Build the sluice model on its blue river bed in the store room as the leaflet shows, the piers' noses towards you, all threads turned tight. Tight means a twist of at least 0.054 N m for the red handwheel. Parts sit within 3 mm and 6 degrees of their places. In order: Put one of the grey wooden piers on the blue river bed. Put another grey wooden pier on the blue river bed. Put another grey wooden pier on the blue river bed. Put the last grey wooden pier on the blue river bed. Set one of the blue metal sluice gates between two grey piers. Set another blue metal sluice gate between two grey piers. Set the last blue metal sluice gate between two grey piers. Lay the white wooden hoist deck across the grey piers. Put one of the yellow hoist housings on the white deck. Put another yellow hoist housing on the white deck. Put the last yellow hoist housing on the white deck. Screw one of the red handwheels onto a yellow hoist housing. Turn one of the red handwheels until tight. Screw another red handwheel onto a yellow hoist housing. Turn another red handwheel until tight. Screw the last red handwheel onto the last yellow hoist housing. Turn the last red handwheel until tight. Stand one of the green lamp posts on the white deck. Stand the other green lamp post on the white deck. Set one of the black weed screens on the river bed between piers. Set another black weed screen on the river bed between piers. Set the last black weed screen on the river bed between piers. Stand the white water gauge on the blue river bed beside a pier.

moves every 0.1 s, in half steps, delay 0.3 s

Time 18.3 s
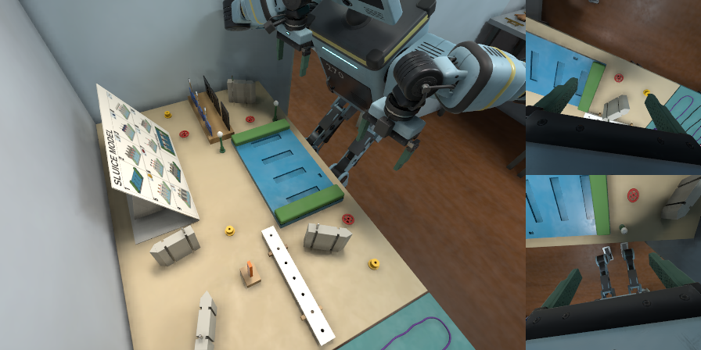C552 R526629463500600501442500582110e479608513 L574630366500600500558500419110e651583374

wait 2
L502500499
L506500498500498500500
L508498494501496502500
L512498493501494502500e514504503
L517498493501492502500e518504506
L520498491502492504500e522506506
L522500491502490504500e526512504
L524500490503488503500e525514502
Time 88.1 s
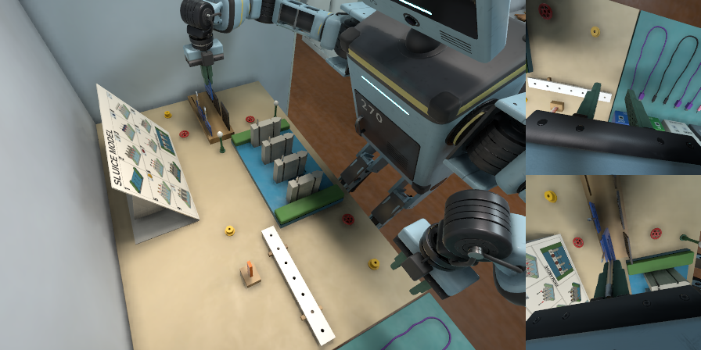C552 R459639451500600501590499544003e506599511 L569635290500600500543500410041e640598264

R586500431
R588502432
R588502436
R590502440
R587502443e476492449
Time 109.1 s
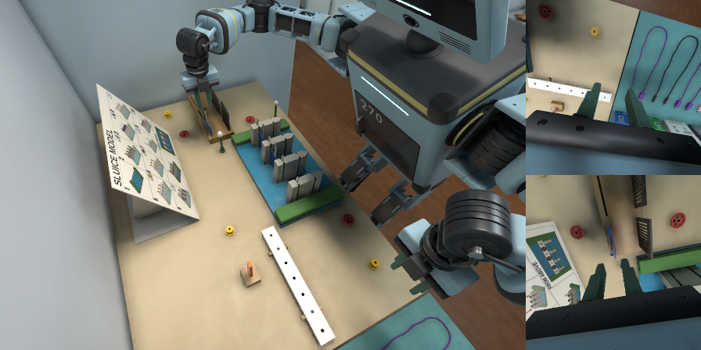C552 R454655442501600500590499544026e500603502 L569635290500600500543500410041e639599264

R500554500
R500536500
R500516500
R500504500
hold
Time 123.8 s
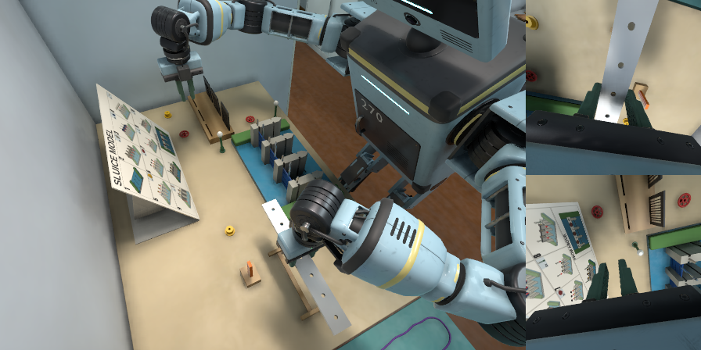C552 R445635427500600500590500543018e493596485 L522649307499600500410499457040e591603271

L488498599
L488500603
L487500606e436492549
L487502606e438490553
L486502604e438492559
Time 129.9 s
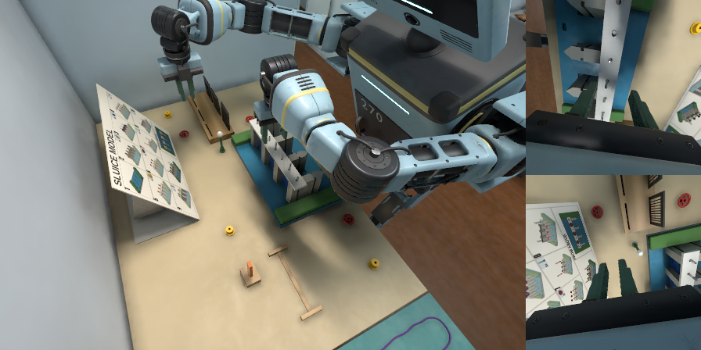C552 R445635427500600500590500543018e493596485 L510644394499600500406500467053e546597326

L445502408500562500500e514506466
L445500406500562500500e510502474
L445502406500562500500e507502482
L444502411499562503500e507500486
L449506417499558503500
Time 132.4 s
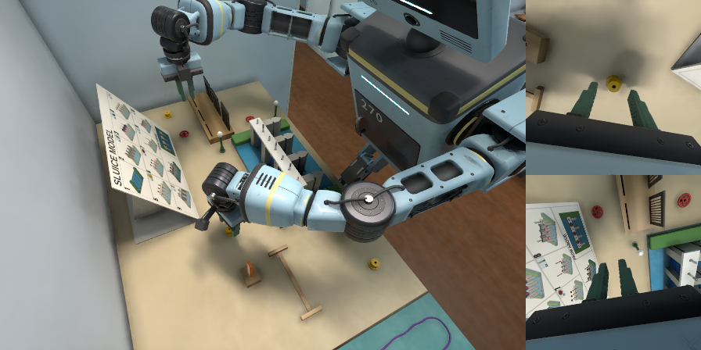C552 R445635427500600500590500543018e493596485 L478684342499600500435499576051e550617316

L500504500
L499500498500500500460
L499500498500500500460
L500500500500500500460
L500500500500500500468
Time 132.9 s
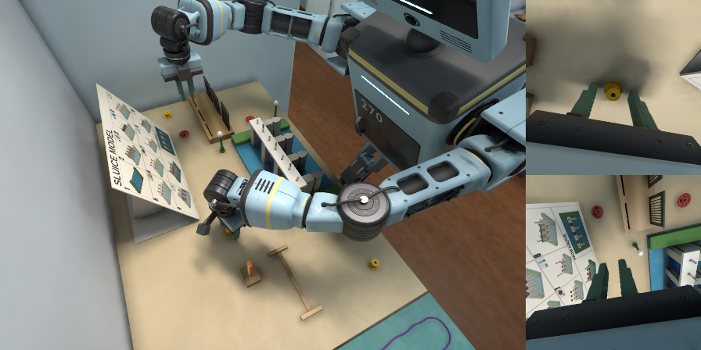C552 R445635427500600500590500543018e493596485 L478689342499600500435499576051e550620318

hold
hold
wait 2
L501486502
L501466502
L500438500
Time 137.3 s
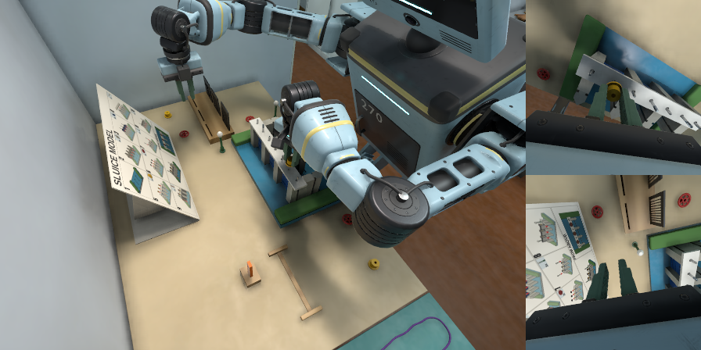C552 R445635427500600500590500543018e493596485 L522652378499600501435499576021e553601307

L500508500
L500518500
L500526500
L500530500
L500526500
L500516500
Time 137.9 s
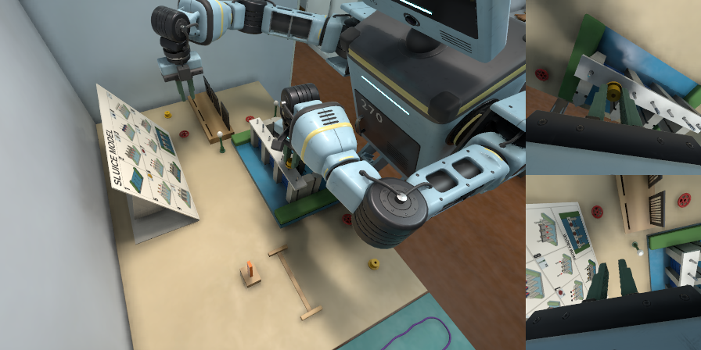C552 R445635427500600500590500543018e493596485 L522654378499600501435499576021e553602307

L500508500
hold
hold
L500500500
L500500500500500500515
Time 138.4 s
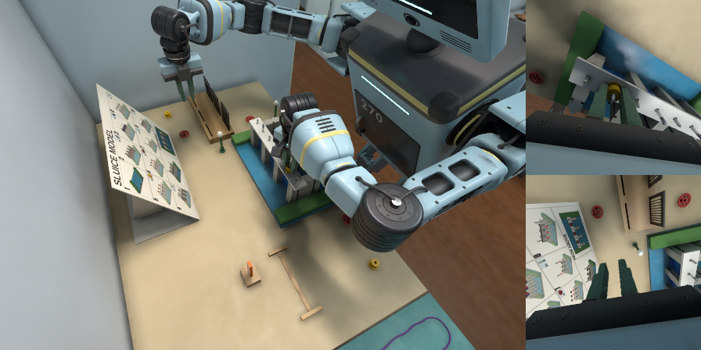C552 R445635427500600500590500543018e493596485 L522659378499600501435499576021e553606307

hold
hold
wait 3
L500488500
L500476500
L500460500
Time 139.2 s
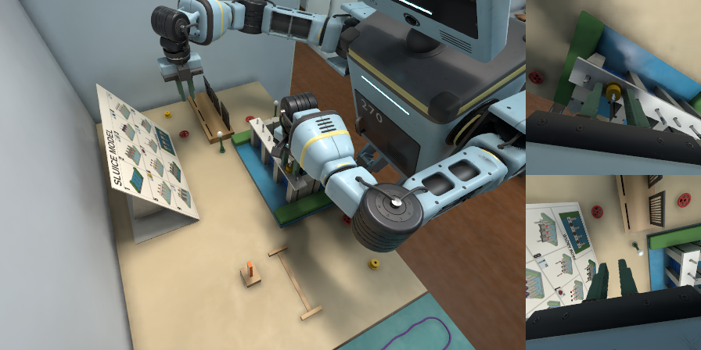C552 R445635427500600500590500543018e493596485 L522659378499600501435499576036e553606307

L500448500
L500454500
L500470500
L500486500
hold
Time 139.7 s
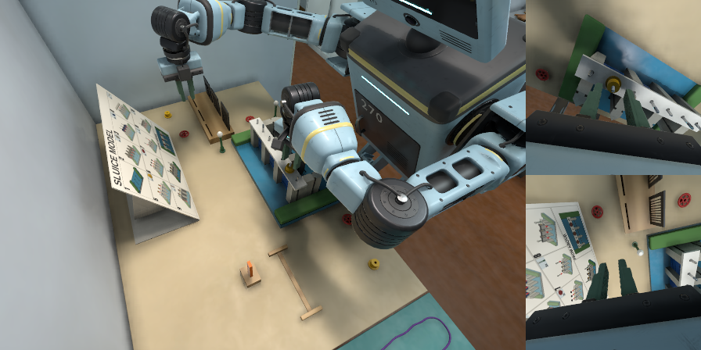C552 R445635427500600500590500543018e493596485 L522651378499600501435499576036e553601307

hold
B495500500
B483500500
B468500500
B458500500
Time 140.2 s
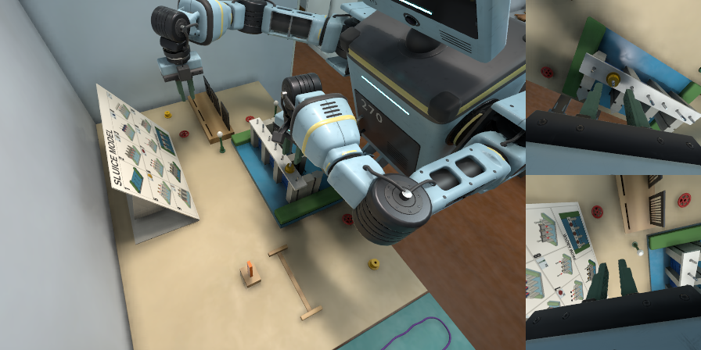C552 R445635427500600500590500543018e493596485 L522647378499600501435499576036e553599307

B458500500
B468500499
B485500500
hold
hold
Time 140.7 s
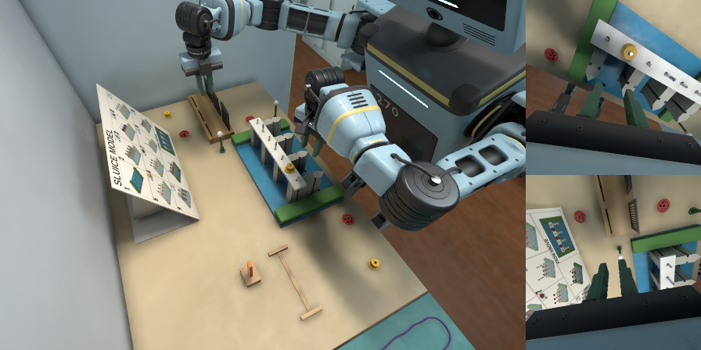C552 R461635435500600500590501543018e508596492 L538646386499600501435499576036e568599314

hold
hold
hold
hold
hold
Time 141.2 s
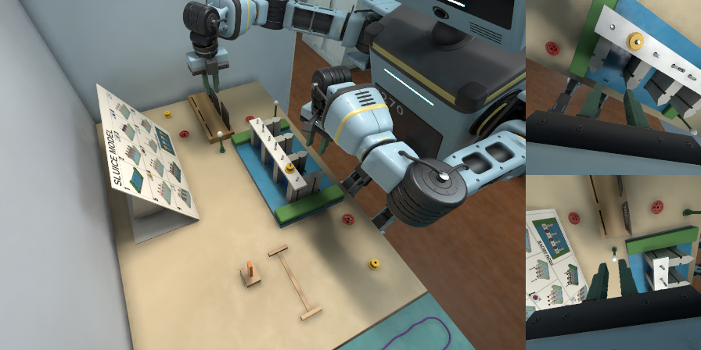C552 R463636436500600500590500543018e511596494 L540647387499600501435499576036e572599316

R500490500 L500486500
R501482502 L503474497500500500504
R497484508 L509476485
R490494517 L516490471
R484506533 L527512451
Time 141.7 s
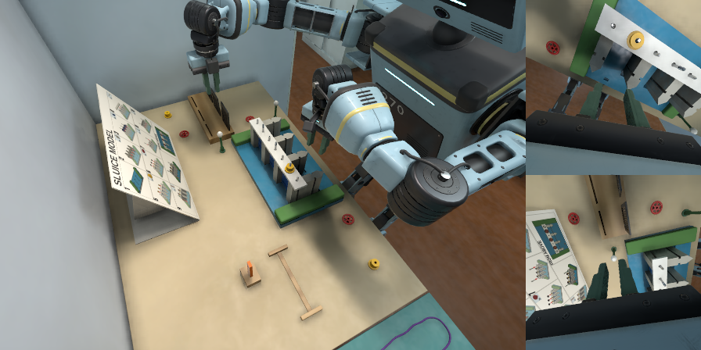C552 R463634436500600500590500543018e511596494 L540646387499600501435499576036e572599316

R479514542 L539532433
R483514536 L545542422
R489510524 L548544419500500500505e564524427
R494506511 L549546416e573522427
L550544418e578524434
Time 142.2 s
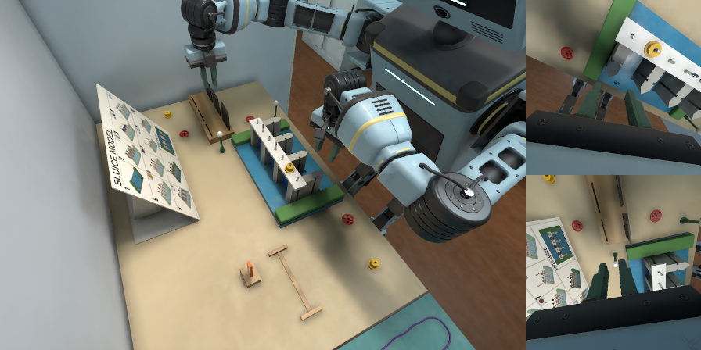C552 R460634443500600500590500543018e512596497 L546646377499600501435499576040e578600306

L550544418e586524437
L547544417e591522443
L547546417e594520451
L550546418499500498503e597518458
L548544419e602512463
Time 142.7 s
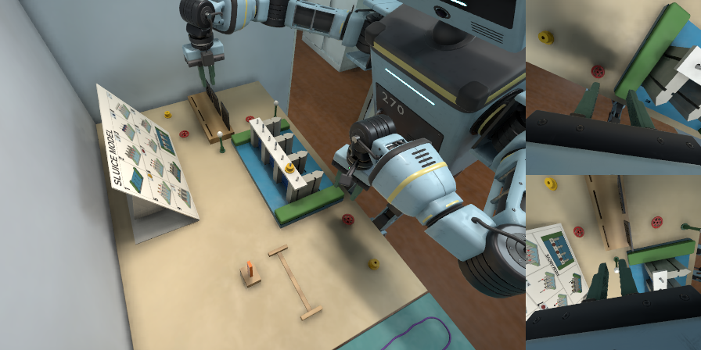C552 R459635446500600500590500543018e512597498 L559658353498600501435498576045e599607286

L548544419500500500505
L547542421
L543540427
L530530448
L518518466
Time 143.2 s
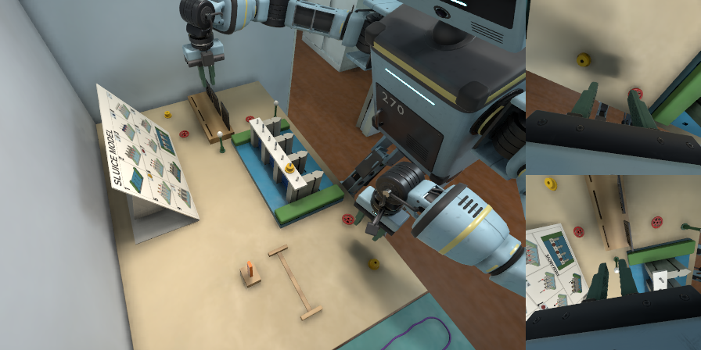C552 R459635446500600500590500543018e512597498 L572671330499600501435499576050e627611275

L508508483
hold
hold
hold
hold
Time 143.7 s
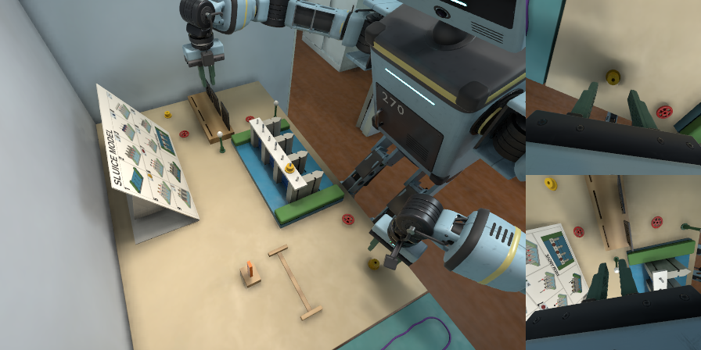C552 R459635446500600500590500543018e512597498 L580678317499600500435499576050e643612273

L498498501
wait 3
L499512498
L498526496
L498540494
L498546494
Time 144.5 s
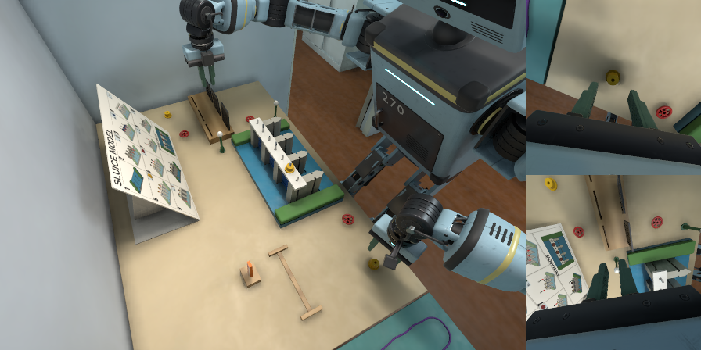C552 R459635446500600500590500543018e512597498 L580678317499600500435499576050e643612273

L498538496
L500526500
L500514500
L500504500
hold
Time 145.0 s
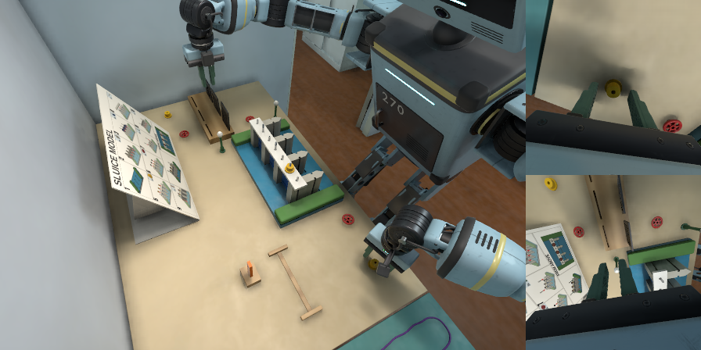C552 R459635446500600500590500543018e512597498 L579687316499600500435499576050e642616273

L500500500500500500460
L500500500500500500460
L500500500500500500460
L500500500500500500469
hold
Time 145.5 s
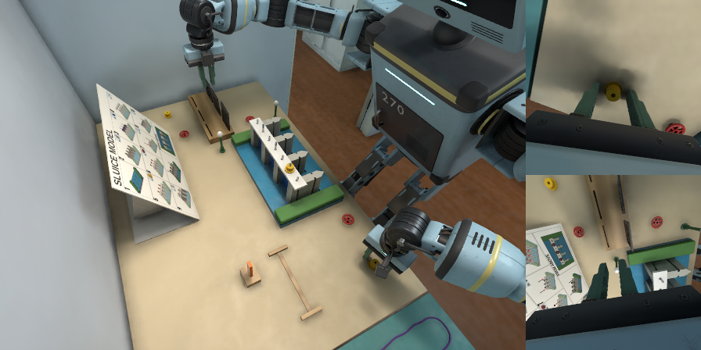C552 R459635446500600500590500543018e512597498 L579689316499600500435499576038e642617273

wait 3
L500484500
L500466500
L500438500e505470496
L500414500
L500400500
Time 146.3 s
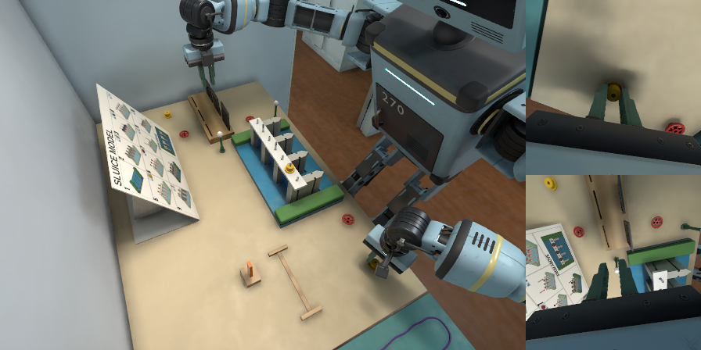C552 R459635446500600500590500543018e512597498 L579688316499600500435499576020e642616273

L501396502
L500394500
L497396503
L488412514e474464500
L477432527
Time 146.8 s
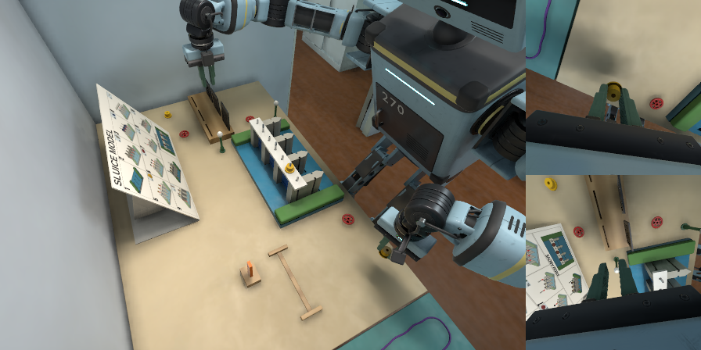C552 R459635446500600500590500543018e512597498 L579664316498600500435499576020e643607272

L459460546
L443480564
L435492576
L432498579e392490533
L431502582e393488544
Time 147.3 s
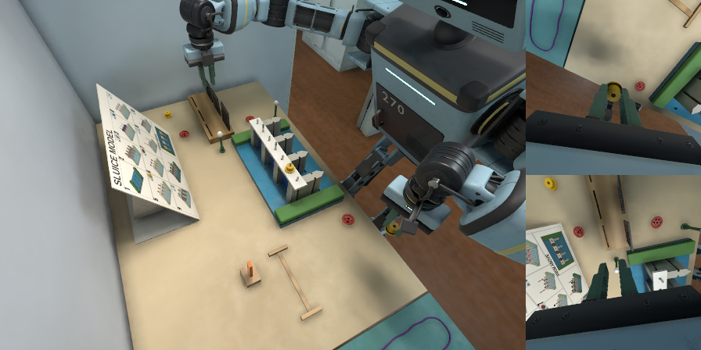C552 R459635446500600500590500543018e512597498 L574643322499600500435499576020e633599273

L431502582e399490550
L429502583
L428502581
L431502582
L431500582
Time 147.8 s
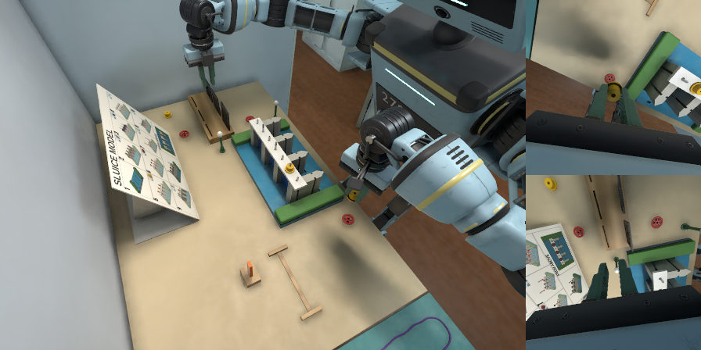C552 R459635446500600500590500543018e512597498 L555642345500600500435499576020e603597284

L430502580e432492575
L430502580e437490581
L431500582e441496586
L431500582e446496593
L430502580e455496593
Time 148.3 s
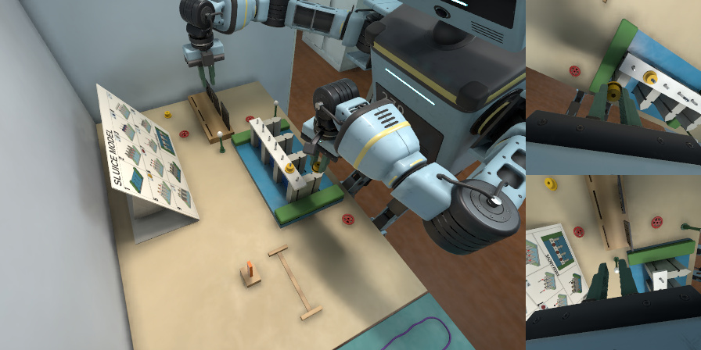C552 R459635446500600500590500543018e512597498 L536643368500600501435499576020e580596304

L431500578
L443506564
L457510547
L476518525
L489522509
